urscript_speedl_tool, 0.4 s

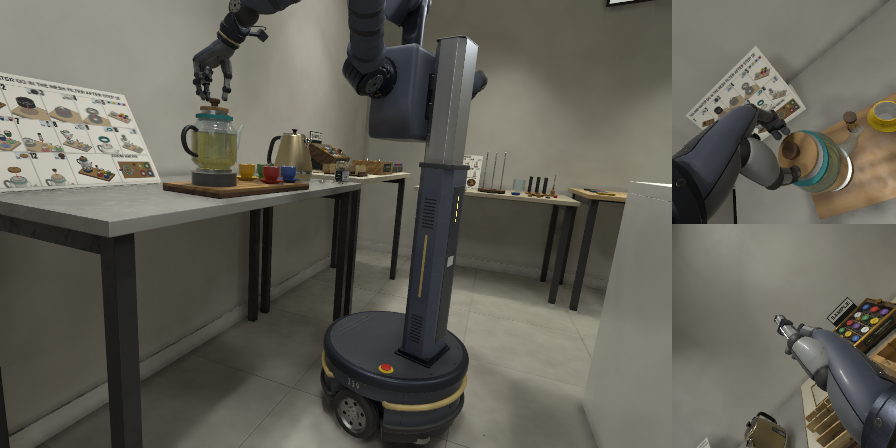R 309 -238 1946, -87 -8 -49, -46 -23 86, 0, tips 64 96 80, 23 80 105, 5 84 111, -13 79 106, -32 68 91. L -332 -129 1033, 0 100 1, 91 0 -41, 48, tips 15 -15 124, 23 -78 126, 6 -79 125, -10 -40 66, -21 -39 59. Base. Camera 931, 1 19 98, 100 -7 0

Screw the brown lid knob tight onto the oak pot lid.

speedl(in_tool([0.000, 0.000, 0.000, 0.00, 0.00, 0.00]), a=5) # right
rq_move(255) # right
set_thumb([0.000, 0.000, 0.000]) # right
set_index([0.000, 0.000, 0.000]) # right
set_middle([0.000, 0.000, 0.000]) # right
set_ring([0.000, 0.000, 0.000]) # right
set_little([0.000, 0.000, 0.000]) # right
speedl(in_tool([0.000, -0.002, 0.002, 0.00, -0.01, -0.03]), a=5) # left
rq_move(127) # left
set_thumb([0.000, 0.000, 0.000]) # left
set_index([0.000, 0.000, 0.000]) # left
set_middle([0.000, 0.000, 0.000]) # left
set_ring([0.000, 0.000, 0.000]) # left
set_little([0.000, 0.000, 0.000]) # left
set_base([0.000, 0.000, 0.000])
